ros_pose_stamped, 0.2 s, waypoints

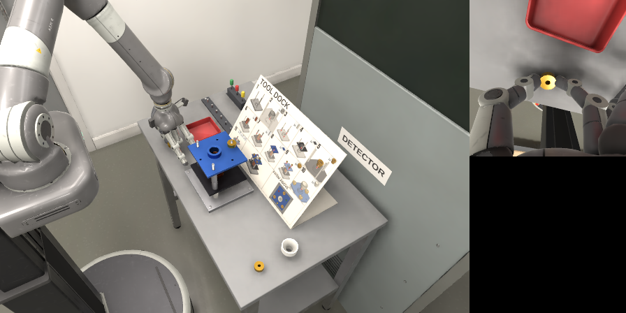R 428 262 843, 0 0 -100, 28 -96 0, 20, tips 0 -23 175, 30 126 156, 0 20 177, -30 121 160. Base. Camera 211 -651 1792, 31 58 -75, 88 -48 -1
pose: {position: {x: 0.4283, y: 0.2618, z: 0.8429}, orientation: {x: -0.990, y: -0.140, z: 0.000, w: 0.000}}
gripper: {position: 0.0196}
thumb: {thumb_x: 0.0000, thumb_y: -0.0226, thumb_z: 0.1749}
index: {index_x: 0.0303, index_y: 0.1257, index_z: 0.1560}
middle: {middle_x: 0.0000, middle_y: 0.0203, middle_z: 0.1771}
ring: {ring_x: -0.0303, ring_y: 0.1211, ring_z: 0.1601}
base: {forward: 0.0000, left: 0.0000, turn_left: 0.000}

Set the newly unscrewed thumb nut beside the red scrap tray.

pose: {position: {x: 0.4284, y: 0.2619, z: 0.8418}, orientation: {x: -0.990, y: -0.140, z: -0.001, w: 0.000}}
gripper: {position: 0.0050}
thumb: {thumb_x: 0.0000, thumb_y: -0.0049, thumb_z: 0.1678}
index: {index_x: 0.0303, index_y: 0.1259, index_z: 0.1557}
middle: {middle_x: 0.0000, middle_y: -0.0069, middle_z: 0.1646}
ring: {ring_x: -0.0303, ring_y: 0.1251, ring_z: 0.1561}
base: {forward: -0.0001, left: 0.0000, turn_left: 0.000}
